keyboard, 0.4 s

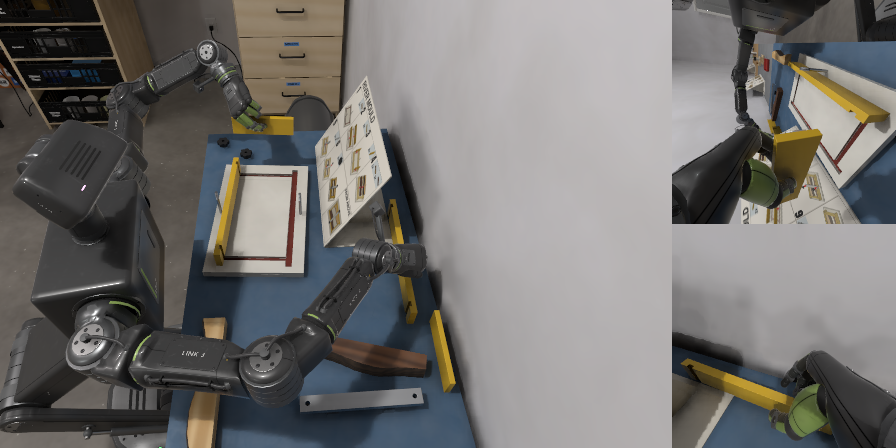R 196 854 611, -3 87 50, 100 0 6, 21, tips 15 22 124, 15 72 125, 7 44 74, -10 41 66, -22 39 59. L -182 758 990, 71 71 1, -1 0 100, 7, tips 15 -33 124, 23 -55 125, 7 -55 125, -10 -43 56, -22 -42 51. Base. Camera 946, 3 77 64, 100 -4 0

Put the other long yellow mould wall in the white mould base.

R> z60 thumb 0 -32 -1 index 3 32 -1 middle -3 47 51 ring -3 38 57 little -3 23 48 L> x7
